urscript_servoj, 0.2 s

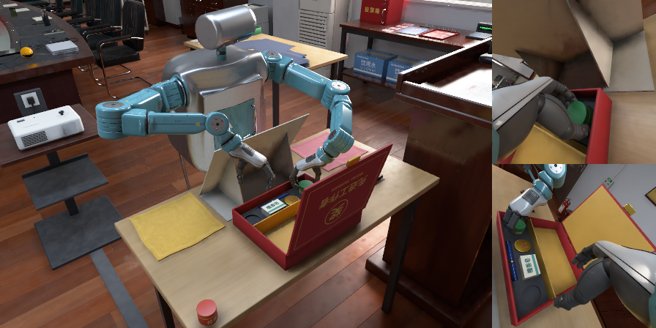R joints 118 58 -109 122 75 -51 38, 490 -182 197, 0 0 -100, 84 55 0, 74, tips 15 1 125, 21 91 125, 4 91 125. L joints 84 22 -88 73 115 -80 -91, 467 69 58, 0 -1 -100, 72 69 0, 47, tips 16 -14 124, 21 -76 125, 4 -76 125. Torso joints 258. Base. Camera 1229 -755 854, -68 50 -53, 61 79 -5
servoj([2.0638, 1.0118, -1.9005, 2.1311, 1.3052, -0.8953, 0.6613]) # right
rq_move(57) # right
set_thumb([0.015, 0.001, 0.125]) # right
set_index([0.021, 0.091, 0.125]) # right
set_middle([0.004, 0.091, 0.125]) # right
servoj([1.4601, 0.3888, -1.5306, 1.2717, 2.0006, -1.4050, -1.5892]) # left
rq_move(131) # left
set_thumb([0.016, -0.014, 0.124]) # left
set_index([0.021, -0.076, 0.125]) # left
set_middle([0.004, -0.076, 0.125]) # left
set_torso([0.258])
set_base([0.000, 0.000, 0.0000])

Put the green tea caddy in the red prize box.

servoj([2.0354, 1.0702, -1.9296, 2.0499, 1.3001, -0.8602, 0.6008]) # right
rq_move(58) # right
set_thumb([0.015, 0.000, 0.125]) # right
set_index([0.022, 0.091, 0.125]) # right
set_middle([0.005, 0.091, 0.125]) # right
servoj([1.4578, 0.3927, -1.5307, 1.2761, 1.9999, -1.3985, -1.5823]) # left
rq_move(125) # left
set_index([0.021, -0.078, 0.125]) # left
set_middle([0.004, -0.078, 0.125]) # left
set_torso([0.260])
set_base([0.000, 0.000, 0.0005])
